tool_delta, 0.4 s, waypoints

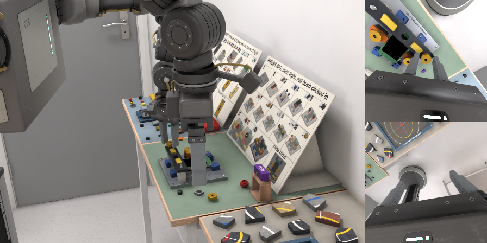R 8 358 693, 0 100 0, -2 0 -100, 110. L -69 622 1333, 0 100 0, -74 0 67, 34. Base. Camera 699, -2 39 92, 100 5 0

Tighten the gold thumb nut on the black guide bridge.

R500500500 L500499500500500394500 B500500499
